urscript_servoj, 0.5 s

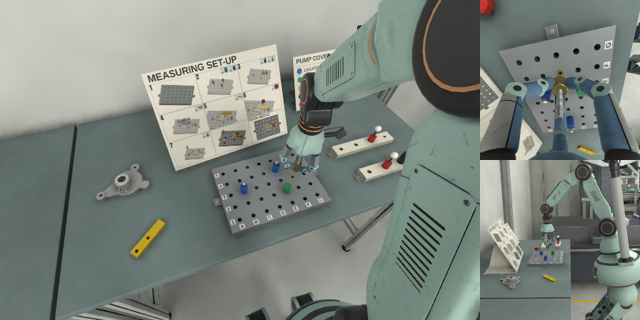R joints 14 10 119 3 41 -155, 380 -95 86, 1 -1 -100, -76 64 -1, 19, tips 0 -18 146, 15 9 146, -15 9 146. Torso joints 262. Base. Head -18 52. Camera 46 187 624, 59 -19 -79, -31 -95 0
servoj([0.2380, 0.1822, 2.0797, 0.0493, 0.7198, -2.7126])
rq_move(221)
set_thumb([0.000, -0.018, 0.146])
set_index([0.015, 0.009, 0.146])
set_middle([-0.015, 0.009, 0.146])
set_torso([0.262])
set_base([0.000, 0.000, 0.0000])
set_head([-0.3106, 0.9073])

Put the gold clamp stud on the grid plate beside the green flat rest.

servoj([0.2281, 0.2363, 2.0864, 0.0513, 0.6677, -2.7238])
rq_move(247)
set_thumb([0.000, -0.006, 0.140])
set_index([0.000, 0.001, 0.138])
set_middle([0.001, -0.002, 0.137])
set_base([0.000, 0.000, -0.0002])
set_head([-0.3081, 0.9070])
